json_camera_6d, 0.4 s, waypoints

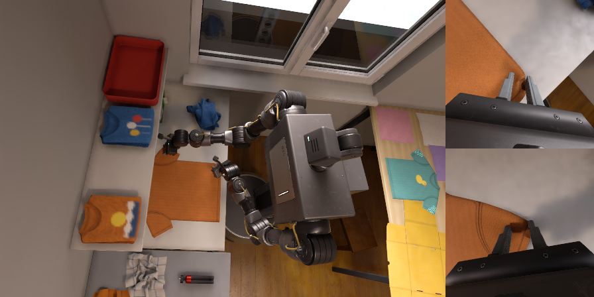R -331 6 1465, -57 28 78, -2 -94 33, 36. L -39 102 1476, -39 -9 92, 82 -49 30, 25. Base. Camera 1434, 14 -33 -93
{"right": {"position": [-0.331, 0.006, 1.465], "rotation": [-0.824, -0.173, -0.540, -0.017, -0.944, 0.328], "gripper": 0.036}, "left": {"position": [-0.039, 0.102, 1.476], "rotation": [-0.420, -0.867, -0.267, 0.818, -0.490, 0.301], "gripper": 0.025}, "base": [0.000, 0.000, 0.000]}

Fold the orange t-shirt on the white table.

{"right": {"position": [-0.331, 0.010, 1.465], "rotation": [-0.826, -0.171, -0.537, -0.019, -0.944, 0.329], "gripper": 0.021}, "left": {"position": [-0.042, 0.105, 1.476], "rotation": [-0.434, -0.861, -0.264, 0.810, -0.501, 0.304], "gripper": 0.021}, "base": [0.000, 0.000, -0.001]}
